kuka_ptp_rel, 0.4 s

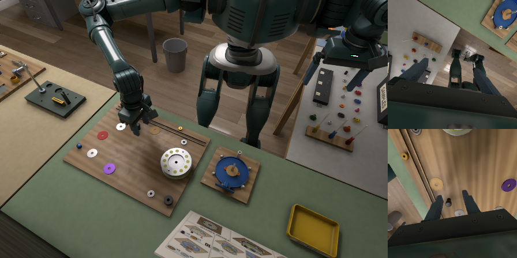R joints 64 70 -79 112 -103 81 -33, 398 -330 69, 0 0 -100, 97 -26 0, 47. L joints 98 65 -72 139 -68 103 -102, 279 221 276, 0 0 -100, 0 -100 0, 110. Torso joints 404. Base. Camera 802 -73 681, -58 -10 -81, -19 98 2

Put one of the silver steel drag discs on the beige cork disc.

R: PTP_REL {A1 -3.30, A2 10.45, A3 0.52, A4 -4.06, A5 3.29, A6 -5.74, A7 -13.93}
